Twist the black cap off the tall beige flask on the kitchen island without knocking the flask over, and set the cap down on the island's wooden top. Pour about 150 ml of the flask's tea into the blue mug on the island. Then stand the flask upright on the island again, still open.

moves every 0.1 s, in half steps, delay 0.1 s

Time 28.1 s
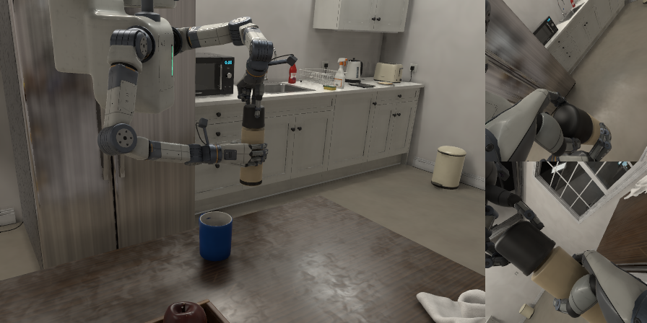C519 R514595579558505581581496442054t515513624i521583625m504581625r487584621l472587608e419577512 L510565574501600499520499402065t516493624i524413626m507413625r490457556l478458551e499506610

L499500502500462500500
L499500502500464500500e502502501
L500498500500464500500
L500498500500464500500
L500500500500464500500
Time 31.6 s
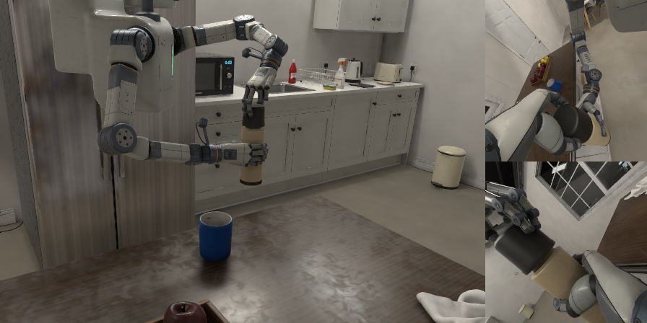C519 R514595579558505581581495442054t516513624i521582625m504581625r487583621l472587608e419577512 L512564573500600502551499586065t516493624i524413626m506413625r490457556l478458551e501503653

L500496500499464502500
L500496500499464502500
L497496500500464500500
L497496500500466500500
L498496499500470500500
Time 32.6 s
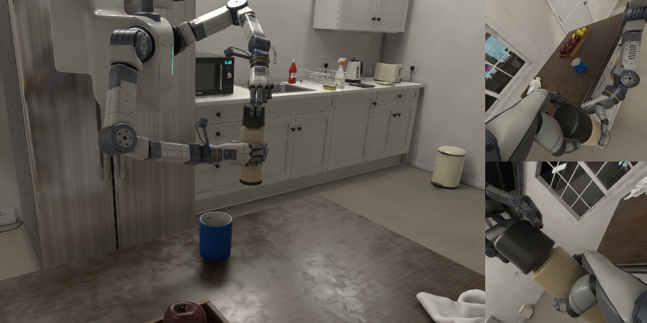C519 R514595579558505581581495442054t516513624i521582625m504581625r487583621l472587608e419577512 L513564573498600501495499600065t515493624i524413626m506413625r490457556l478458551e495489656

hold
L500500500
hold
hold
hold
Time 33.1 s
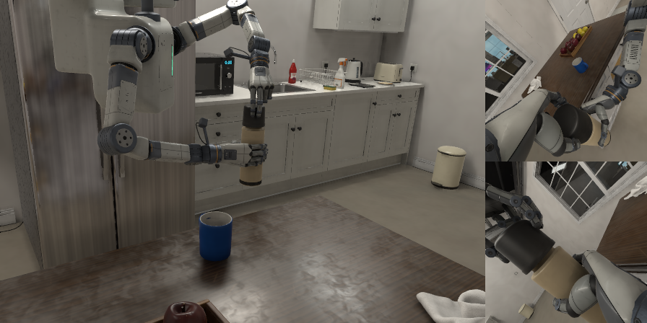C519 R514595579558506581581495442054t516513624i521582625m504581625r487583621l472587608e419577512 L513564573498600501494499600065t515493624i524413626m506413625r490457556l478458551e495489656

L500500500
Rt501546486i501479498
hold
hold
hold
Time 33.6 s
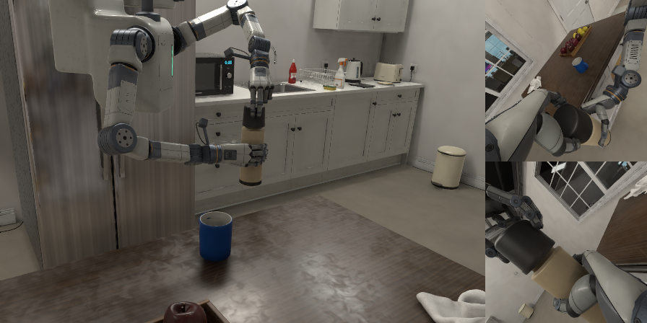C519 R514595579558506581581496442054t516513624i521583625m504581625r487583621l472587608e419577512 L513564573498600501494499600065t515493624i524413626m506413625r490457556l478458551e496489656

Lt503474497i498514499m500513498
Lt499500500i500501500m500501500
Lt500502500i500498500m500498500
Lt500503499i500496500m500496500
Lt501511499i500489500m500490500r500501502l500501501
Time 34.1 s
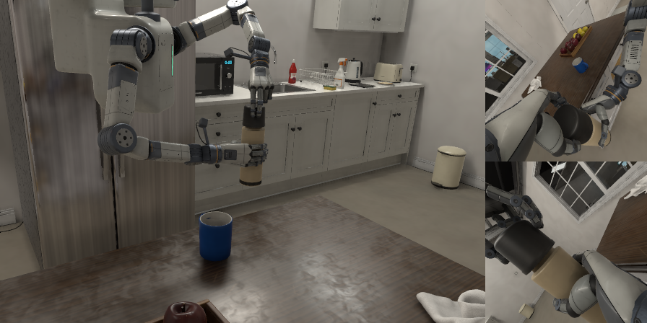C519 R514595579558505581581496442054t516513624i521583625m504581625r487583621l472587608e419577512 L513564573498600501494499600069t515496624i524412625m506412625r490457556l478458551e496489656

Lt501518498i500486500m500482500r500503503l501503503
Lt500511500i500491500m500489500r500502506l501502505
Lt500502501i500499500m500498500r500501504
Ll500500502
Lt500497501i500501500r500500502l500500502
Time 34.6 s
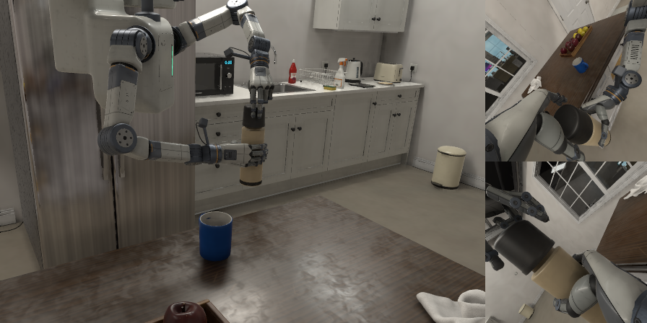C519 R514595579559505581581496442054t515513624i521583625m504581625r487583621l472587608e419577512 L513564573498600501494499600096t515511623i524398626m506397626r490460561l479461556e496489656

hold
Lt500499500r500500502
Lr500500502l501500502
L497498500500504500500r500500502
L497496500500510500500r500500502l500500502
L497496500500522500500l500500501
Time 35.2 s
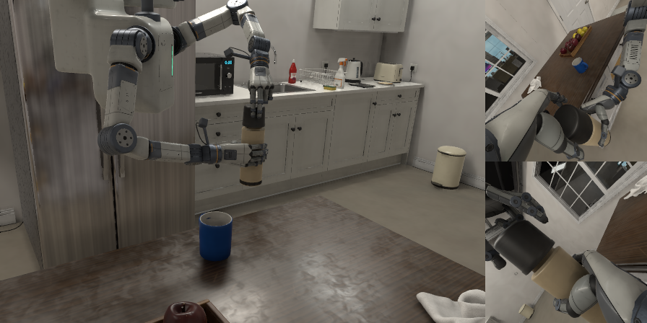C519 R514595579559505581581496442054t515513624i521583625m504581625r487583621l472587608e419577512 L513564573498600501495499600093t515507624i524399626m506399626r490460565l479461559e496490656

L499498502500536500500
L499500502500548500500
L500500500498558499500
L498500499498566499500
L498500499500570500500
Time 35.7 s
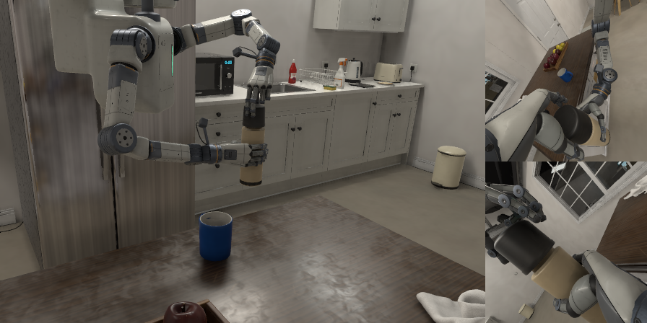C519 R514595579559505581581496442054t515513624i521583625m504581625r487583621l472587608e419577512 L512564573499600501531499595093t515507624i524399626m506399626r490460566l479461560e500501657

L500500500500572500500
L500500500500574500500
L500500500501574498500
L498500499501574498500
L498500499500574500500
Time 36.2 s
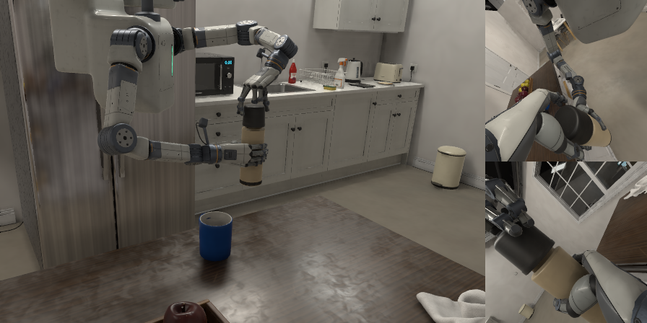C519 R514595579559505581581496442054t515513624i521583625m504581625r487583621l472587608e419577512 L512564573500600501584499554093t515507624i524399626m506399626r490460566l479461560e504509642

L499500502500574500500
L499500502501574498500
L500500500501574498500
L500500500501574498500
L498500499500574500500
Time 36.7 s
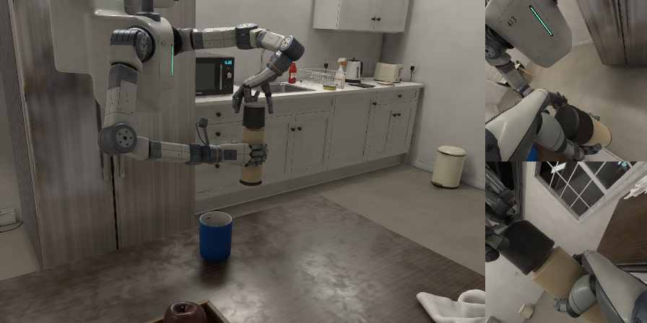C519 R514595579559505581581496442054t515513624i521583625m504581625r487583621l472587608e419577512 L511564573501600501599499486093t515507624i524399626m506399626r490460566l479461560e504511623

L498500499500574500500
L500500500501572498500
L499500502501572498500e485476470
L499500502500574500500
L500498500500574500500
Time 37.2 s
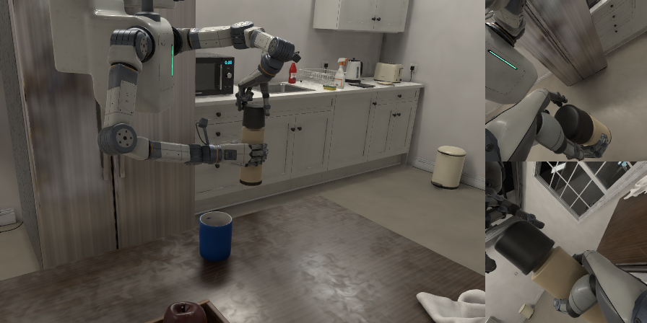C519 R514595579559505581581496442054t515513624i521583625m504581625r487583621l472587608e419577512 L510564573501600500567499426093t515507624i524399626m506399626r490460566l479461560e500509611

L500498500500574500500
L499500502500574500500
L499500502500572500500e504494511
L498500499500572500500e507502516
L498500499500574500500e509504520
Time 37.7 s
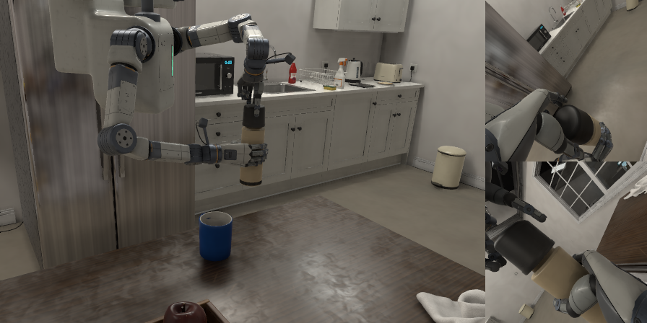C519 R514595579559505581581496442054t515513624i521583625m504581625r487583621l472587608e419577512 L511564575501600499503499400093t515507624i524399626m506399626r490460566l479461560e499504611

L500500500500572500500
L498500499500572500500e503476525
L500498500500574500500e496454525
L500498500500572500500
L499500502500572500500
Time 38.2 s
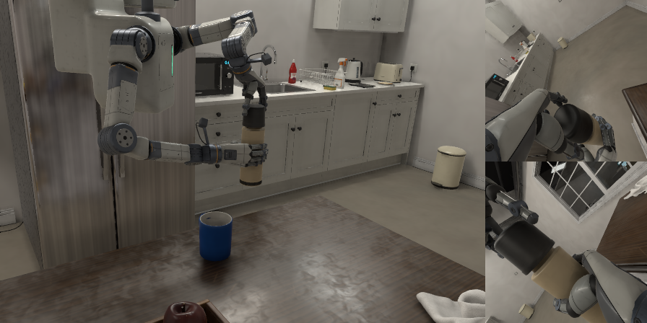C519 R514595579559505581581496442054t515513624i521583625m504581625r487583621l472587608e419577512 L511564575500600499443499418093t515507624i524399626m506399626r490460566l479461560e500499618

L499500502500572500500
L499500502500572500500
Rt502546486i499479498r501492498l502495501 L497500500500574500500
L498500499500574500500
L500498500500574500500
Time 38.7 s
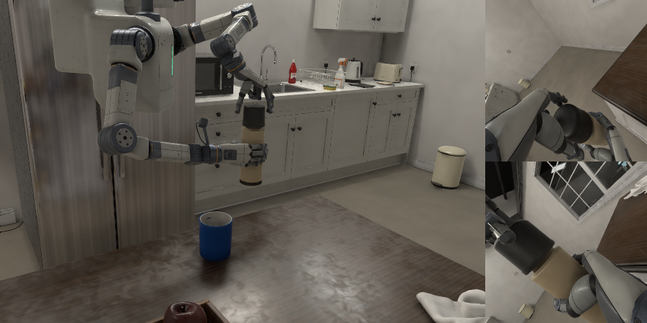C519 R514595579559505581581496442054t515513624i521583625m504581625r487583621l472587608e419577512 L512564575499600499402499479093t515507624i524399626m506399626r490460566l479461560e501495631

L500500503500574500500
L499500502500572500500
L500500500500574500500
L500500500500574500500
L499500502500570500500
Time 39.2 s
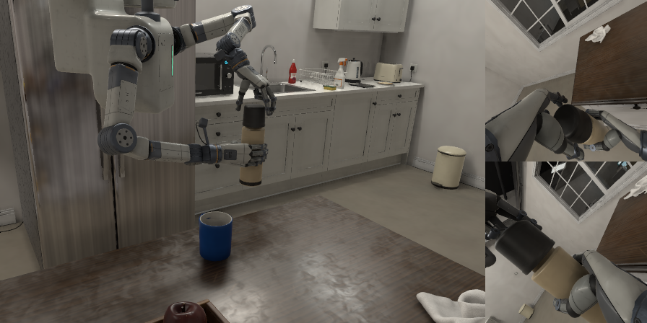C519 R514595579559505581581496442054t515513624i520583625m504581625r487583621l472587608e419577512 L513564575499600500412499548093t515507624i524399626m506399626r490460566l479461560e500496650

L500500500500568500500
L500500500500562500500
L500498500500554500500
L500498500498542499500
L500500500498528499500
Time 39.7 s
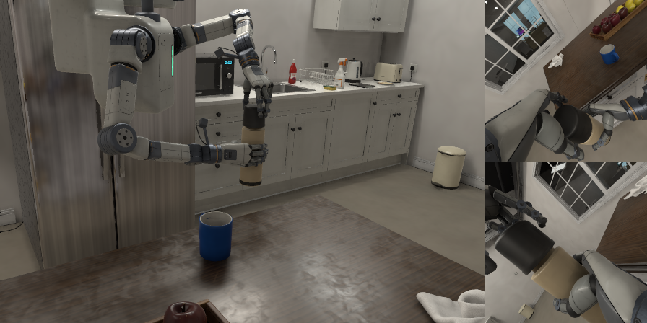C519 R514595579559505581581496442054t515513624i520583625m504581625r487583621l472587608e419577512 L513564574499600501455499589093t515507624i524399626m506399626r490460566l479461560e497499661

L500500500500516500500
L500498500500508500500
hold
hold
hold
